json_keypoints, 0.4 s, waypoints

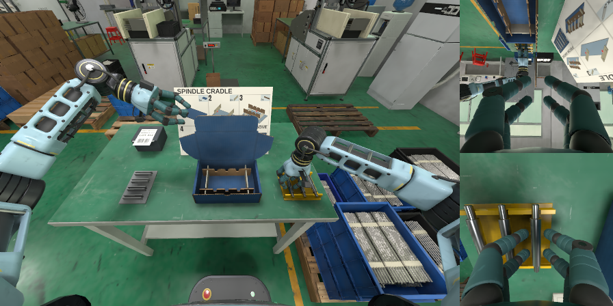R 459 -232 32, 0 0 -100, -1 100 0, 22, tips 19 -19 131, 19 19 131, -19 19 131, -19 -19 131. L 540 142 291, 1 -88 -47, 100 1 -1, 19, tips 19 20 131, 19 -16 131, -19 -15 131, -19 19 131. Base. Head 0 47. Camera 134 0 551, 68 0 -73, 0 -100 0
{"right": {"points": [458.6, -232.0, 152.0, 458.7, -253.0, 32.0, 458.4, -211.2, 32.0], "thumb": [18.6, -19.0, 131.2], "index": [18.6, 19.0, 131.1], "middle": [-18.6, 18.8, 131.3], "ring": [-18.6, -18.7, 130.9]}, "left": {"points": [538.9, 248.2, 346.7, 559.4, 142.4, 290.5, 520.4, 141.8, 290.8], "thumb": [19.0, 19.6, 131.4], "index": [18.6, -15.6, 130.9], "middle": [-18.6, -14.8, 130.8], "ring": [-18.6, 19.5, 131.3]}, "base": [0.0, 0.0, 0.000], "head": [-0.002, 0.819]}

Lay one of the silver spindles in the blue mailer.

{"right": {"points": [458.5, -232.0, 152.2, 458.5, -248.4, 32.2, 458.3, -215.9, 32.2], "thumb": [18.6, -14.0, 131.2], "index": [18.6, 13.9, 131.1], "middle": [-18.6, 12.7, 131.3], "ring": [-18.6, -13.7, 130.9]}, "left": {"points": [539.2, 247.3, 347.2, 559.6, 141.5, 290.9, 520.8, 141.0, 291.2], "thumb": [19.0, 19.8, 130.6], "index": [18.6, -15.8, 131.0], "ring": [-18.6, 19.0, 130.5]}, "base": [-0.2, 0.0, 0.000]}
